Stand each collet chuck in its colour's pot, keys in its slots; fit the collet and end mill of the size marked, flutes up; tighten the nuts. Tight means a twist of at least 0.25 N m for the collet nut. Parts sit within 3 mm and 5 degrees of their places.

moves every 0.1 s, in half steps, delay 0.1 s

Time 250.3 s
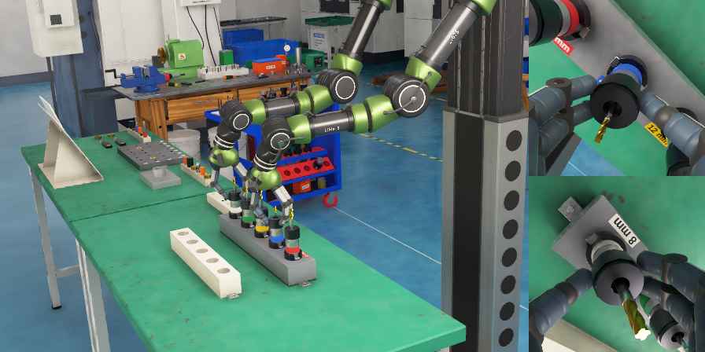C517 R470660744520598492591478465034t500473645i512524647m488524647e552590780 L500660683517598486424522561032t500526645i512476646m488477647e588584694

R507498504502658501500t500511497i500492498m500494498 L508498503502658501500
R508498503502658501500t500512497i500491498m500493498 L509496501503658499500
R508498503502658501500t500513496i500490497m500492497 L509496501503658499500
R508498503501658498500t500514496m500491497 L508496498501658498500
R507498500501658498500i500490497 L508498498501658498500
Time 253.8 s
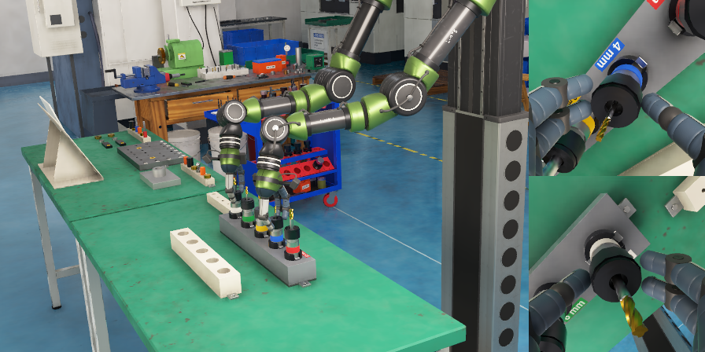C517 R471660743500598522499478598041t500470645i512528647m488528646e550590783 L500660682506598521472522407041t500530645i512471647m488472647e586583697

R506496499498342499500 L507496497497342501500t500501500i500499500m500498500
R504498500498342499500i500502500 L507498500498342499500
R506498501498342499500m500501500 L507498500498344499500
R506496501499344497500 L509498501499344497500
R508496503499344497500 L509496501499344497500
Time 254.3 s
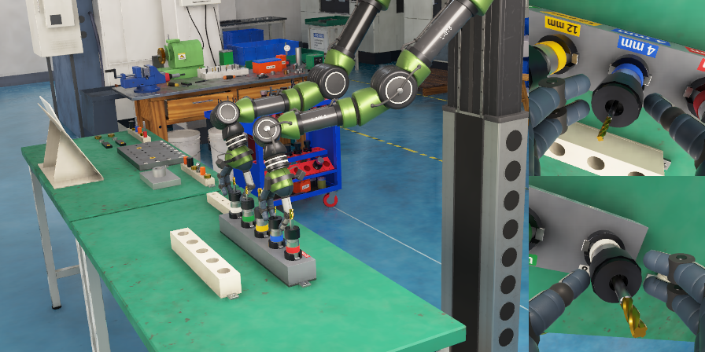C517 R471660744480597510413478544043t500469645i512530647m488529646e546587780 L500660683484598515570522432043t500531645i512471647m488470647e580578696

R505496503501344498500 L508496503499342497500
R507498504501342498500 L506496501501342498500
R504498505501342498500 L507496504501342498500
R502496504501342498500 L505496503501344498500
R502496504503344499500 L504496505501344498500
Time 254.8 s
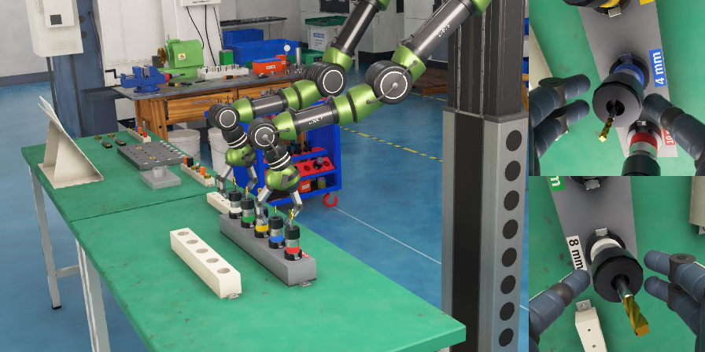C517 R471660744482597487420477444043t500469645i512530647m488529646e544585778 L500660683479598493593522530043t500531645i512471647m488470647e578575693

R502496504503344499500 L502498504501342498500
R502498504504342500500 L502498504503342499500
R501498503504342500500 L502498504503342499500
R501498503504342500500 L502498504502342501500
R499498502503342502500 L499496502502342501500
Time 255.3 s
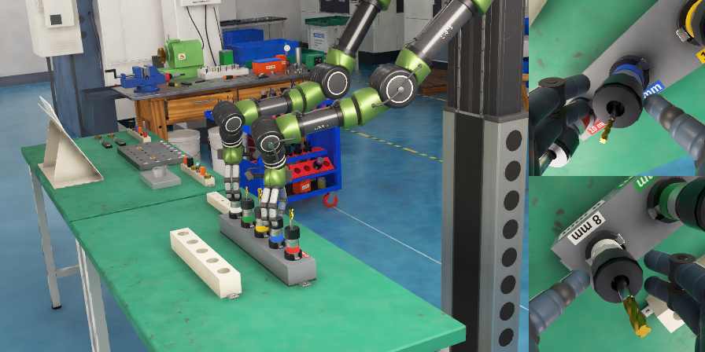C517 R471660744503598478512478403043t500469645i512530647m488529646e548587778 L500660683497598478517522596043t500531645i512470647m488470647e582579692

R498498499502342501500 L500498500502342501500
R500498500502342501500 L498498499503344502500
R498496499501344503500 L500498500502344504500
R498498499501344503500 L498498499501344503500
R499498497500352504500 L500498500501352503500
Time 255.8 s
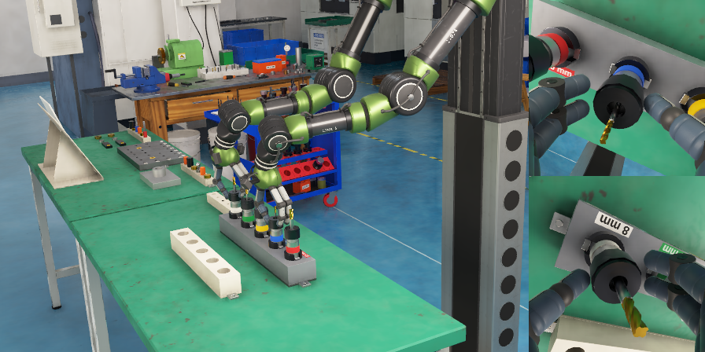C517 R471660744521597493591478466043t500469645i512530647m488529646e552590781 L500660682518598487423522559043t500531645i512470647m488470647e588584694

R497496498500392504500 L497498501501392503500
R500498500500438504500 L499498502501438503500
hold
hold
hold
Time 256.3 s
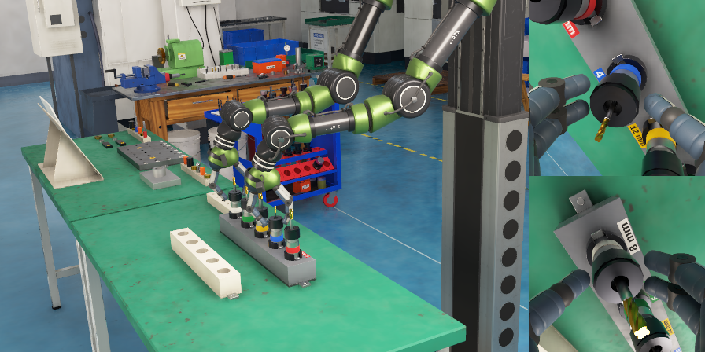C517 R470660744520598503597479512043t500469645i512530647m488529646e554591782 L499660683521598497404521517043t500531645i512470647m488470647e589585695

hold
R502500501t500504500i500496500m500497500 L503500502499500502500t500497501i500505500m500505500
R502502501t500505500i500495500m500496500 Lt500496501m500506500
Ri500495500 L503502502t500496501i500505500
Rt500499500i500495500m500496501 L503500499t500494500i500505500m500506500
Rt500499500i500495500m500496501 Lt500494500i500501500m500501500
